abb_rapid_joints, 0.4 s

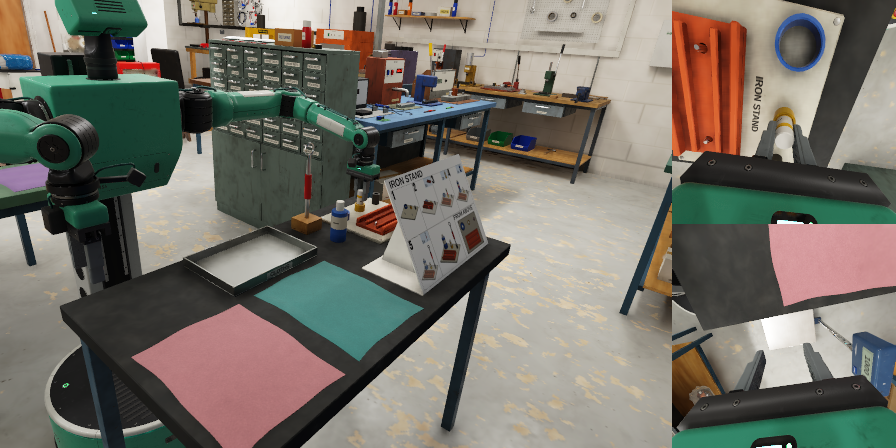R joints 114 52 -111 103 -76 86 139, 577 -296 1029, 0 -1 -100, 100 -2 0, 56. L joints 84 92 -95 94 89 -80 -88, 440 660 886, -1 1 -100, -100 0 1, 23. Torso joints 602. Base. Camera 1272 -530 1404, -57 72 -40, 77 64 6
T_ROB_R: MoveAbsJ [114.4,51.9,-111.2,102.7,-76.1,85.8,138.6], vmax, fine, tool0;
T_ROB_R: g_MoveTo 55.5;
T_ROB_L: MoveAbsJ [84.4,92.3,-94.5,94.1,89.0,-80.1,-88.1], vmax, fine, tool0;
T_ROB_L: g_MoveTo 23.1;
Set_torso [602.1];
Set_base [0.0,0.0,0.0];

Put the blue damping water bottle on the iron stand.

T_ROB_R: MoveAbsJ [114.5,52.0,-111.2,102.7,-76.1,85.9,138.6], vmax, fine, tool0;
T_ROB_L: MoveAbsJ [86.6,92.2,-90.3,95.9,89.9,-86.6,-86.5], vmax, fine, tool0;
T_ROB_L: g_MoveTo 57.1;
Set_base [-0.1,-0.2,0.0];
